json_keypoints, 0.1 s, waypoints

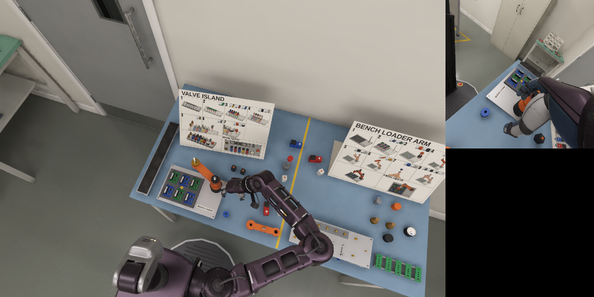R 386 -117 989, -15 0 -99, 0 100 0, 56, tips 13 5 104, 20 73 105, 5 74 105, -8 34 56, -18 33 50. Base. Camera 118 -193 2076, 38 15 -91, 29 -96 -3
{"arm": {"points": [403.6, -117.5, 1107.4, 385.9, -155.0, 988.6, 385.7, -79.2, 988.9], "thumb": [12.9, 5.1, 104.4], "index": [20.0, 73.4, 105.4], "middle": [5.5, 73.8, 104.9], "ring": [-8.2, 33.7, 55.7], "little": [-18.0, 32.6, 50.4]}, "base": [0.0, 0.0, 0.000]}

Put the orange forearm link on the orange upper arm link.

{"arm": {"points": [395.7, -126.5, 1101.4, 383.3, -165.3, 982.4, 375.8, -90.3, 982.5], "thumb": [12.6, 5.5, 104.2], "index": [20.0, 72.7, 105.4], "middle": [5.5, 73.1, 104.8], "ring": [-8.3, 33.8, 55.0], "little": [-17.6, 32.6, 49.7]}, "base": [-0.2, 0.2, 0.000]}
